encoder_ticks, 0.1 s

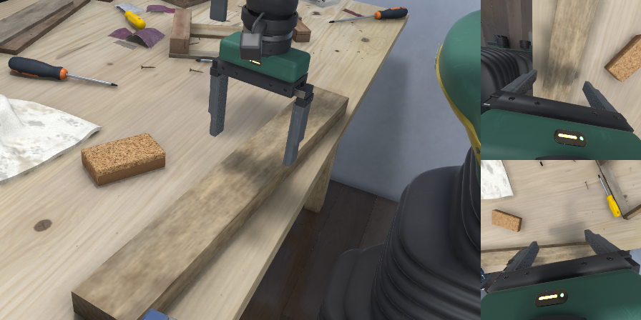R joints -22 35 -7 87 5 58 14, 529 -57 210, 0 0 -100, 0 -100 0, 110. L joints -23 34 -10 122 13 25 84, 414 112 78, 0 0 -100, 99 -14 -1, 110. Torso joints 630. Camera 234 700 470, 26 -78 -57, -92 -38 10
1799,2444,1966,3040,2101,2711,2202,110,1792,2439,1933,3431,2199,2335,3006,110,630

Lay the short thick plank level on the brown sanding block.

1799,2444,1966,3040,2101,2711,2202,110,1815,2488,1954,3435,2214,2282,2986,110,630
